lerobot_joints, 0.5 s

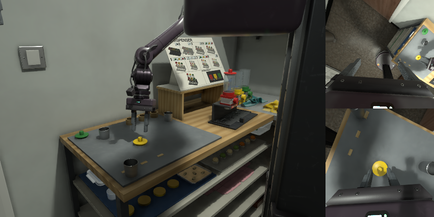R joints 63 59 -104 95 -47 -4 28, 399 -253 74, -1 24 -97, 100 5 0, 41. L joints 128 34 -119 91 -84 30 141, 519 202 458, 0 0 -100, 0 -100 0, 110. Torso joints 939. Base. Camera 27 487 411, 33 -90 -30, -94 -34 -1
{"right_j1.pos": 63.1, "right_j2.pos": 58.8, "right_j3.pos": -103.9, "right_j4.pos": 94.7, "right_j5.pos": -46.7, "right_j6.pos": -4.1, "right_j7.pos": 28.2, "right_grip.pos": 37, "left_j1.pos": 127.6, "left_j2.pos": 34.2, "left_j3.pos": -118.6, "left_j4.pos": 91.4, "left_j5.pos": -83.8, "left_j6.pos": 30.0, "left_j7.pos": 141.0, "left_grip.pos": 100, "t1.pos": 938.9, "forward.pos": 0.0, "left.pos": 0.0, "turn_left.pos": 0.0}

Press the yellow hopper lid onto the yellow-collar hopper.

{"right_j1.pos": 60.8, "right_j2.pos": 56.9, "right_j3.pos": -104.2, "right_j4.pos": 91.3, "right_j5.pos": -44.0, "right_j6.pos": -3.9, "right_j7.pos": 26.6, "right_grip.pos": 37, "left_j1.pos": 127.6, "left_j2.pos": 34.1, "left_j3.pos": -118.7, "left_j4.pos": 91.2, "left_j5.pos": -83.8, "left_j6.pos": 30.1, "left_j7.pos": 141.0, "left_grip.pos": 100, "t1.pos": 938.9, "forward.pos": 0.1, "left.pos": 0.0, "turn_left.pos": 0.0}
